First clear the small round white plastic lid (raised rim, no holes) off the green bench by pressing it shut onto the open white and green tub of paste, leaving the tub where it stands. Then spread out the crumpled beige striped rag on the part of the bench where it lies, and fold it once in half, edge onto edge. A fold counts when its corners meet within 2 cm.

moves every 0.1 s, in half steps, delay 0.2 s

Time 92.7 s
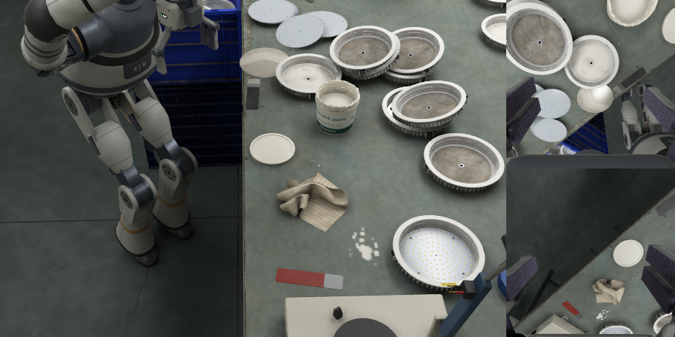C545 R462676518500600500570500572120e400644505 L542676586500600500430500428120e479643586

hold
L500502500
L501510499501498501500
L502522496504496504500e504502499
L502536493508492509500e507502502
L499548490509490510500e510504502
L499562487512488511500e510508499
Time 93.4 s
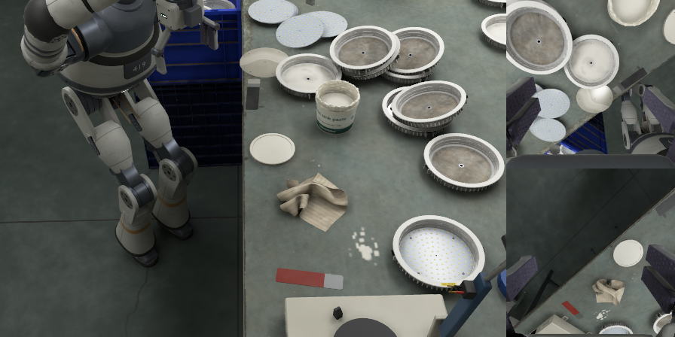C545 R462676518500600500570500572120e400643505 L542679585498600502432500427120e480644586

L497574481516488512500e513510499
L493580474519490513500e514508501
L488586468519492510500e513510497
L481588461518494505500e511508498
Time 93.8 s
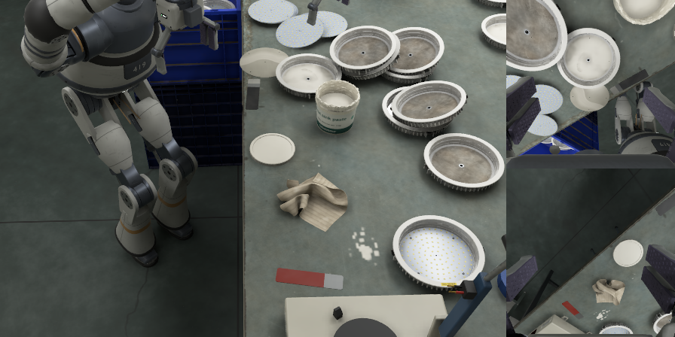C545 R462676518500600500570500572120e400644505 L542693582488599512438502421120e483646586

L476588452517496504500e510510499
L471584443514500501500e511512498
L466580431510504496500e509510498
L457572421503506492500e507506499
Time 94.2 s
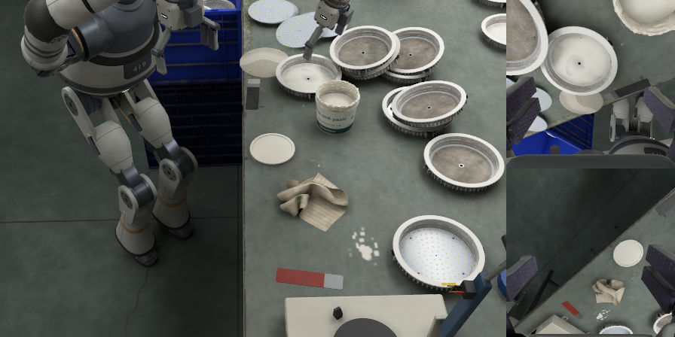C545 R462676518500600500570500572120e400644505 L538711574483596524441510420120e486648585

L453560414496508490500e506504500
L448550408491508490500e507504502
L445536402485508489500e505502503
L441526400479508492500e505500503
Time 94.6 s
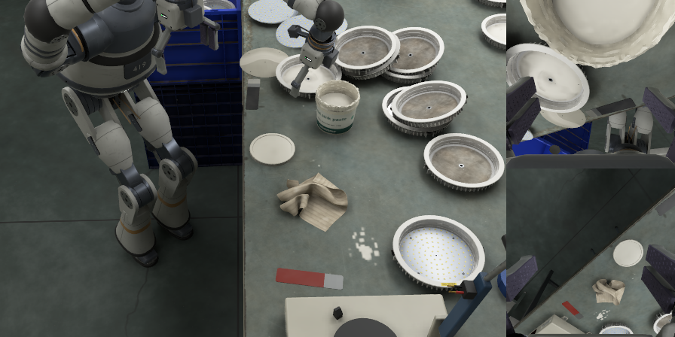C545 R462676518500600500570500572120e400644505 L529726557490595528438516423120e487650584

L441514406475506493500e504498504
L445504410473504494500e505498506
L448498420476504497500e508500506
L455490433477504499500e505496506
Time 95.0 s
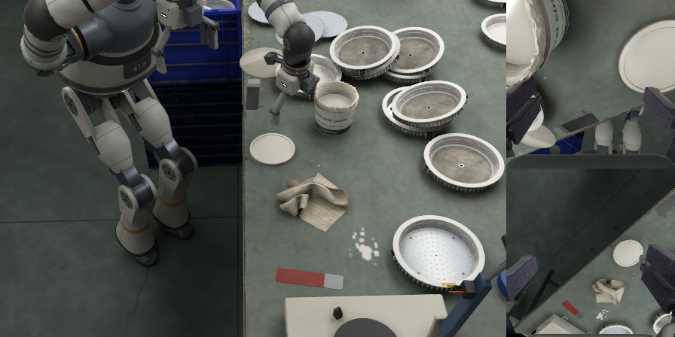C545 R462676518500600500570500572120e400644505 L517730537498599515436511424120e487651584

L463490452483502499500e504498504
L477492467487502501500e504500504
L490494482e504500504
hold
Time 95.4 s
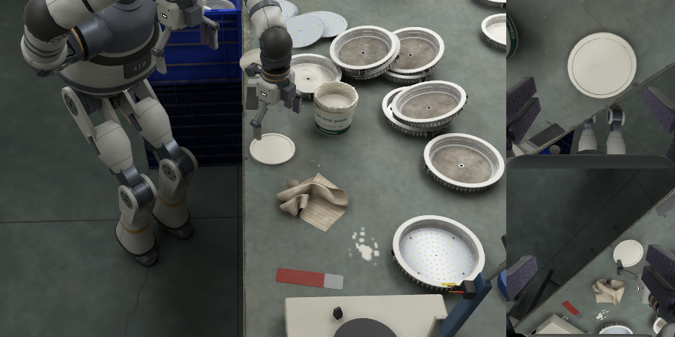C545 R462676518500600500570500572120e400644505 L508729525501600502435502424120e488651585

hold
L499502501
hold
hold
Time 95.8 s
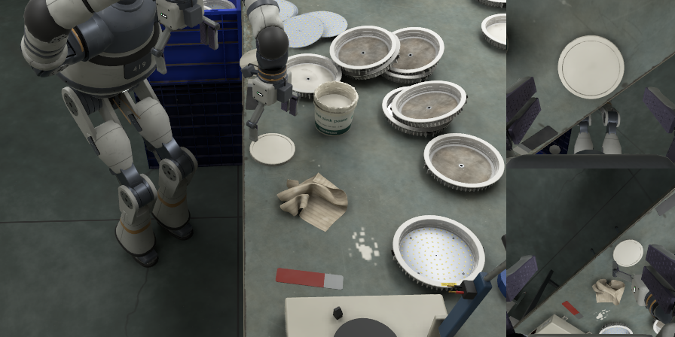C545 R462676518500600500570500572120e400644505 L507728523500600500434500425120e488651585

L500510500
L500524500
L501538499
L501546499
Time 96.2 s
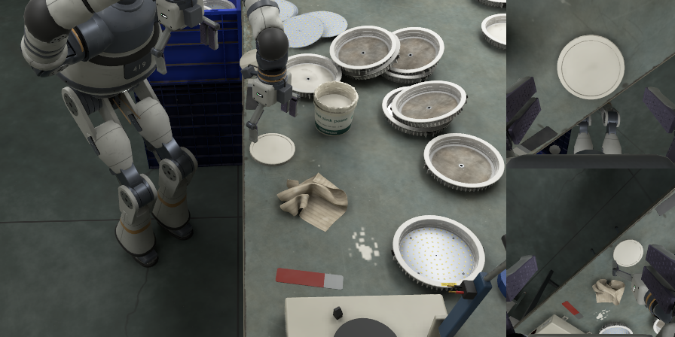C545 R462676518500600500570500572120e400644505 L507731523500600500434500425120e489651584

L500550497
L499548499
L500542500
L500536500
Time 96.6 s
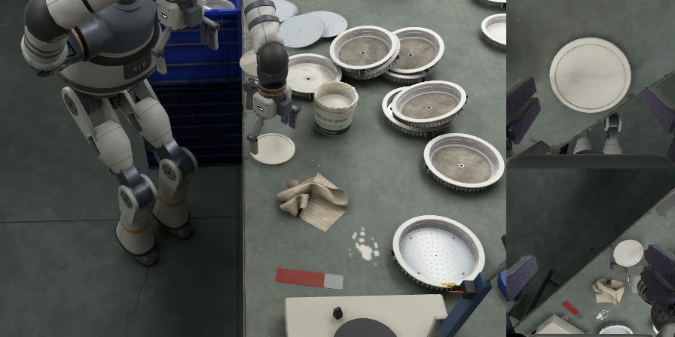C545 R462676518500600500570500572120e400644505 L507741523500600500434500425120e490656582

L500528500
L500520500
hold
hold
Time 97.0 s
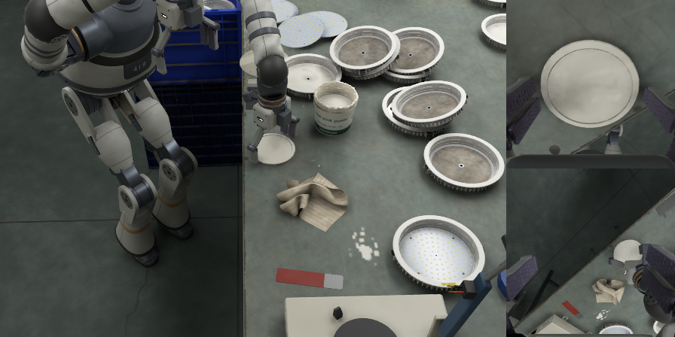C545 R462676518500600500570500572120e400644505 L507747523500600500434500425120e490658580

L500500500
L500500500500500500487
hold
hold
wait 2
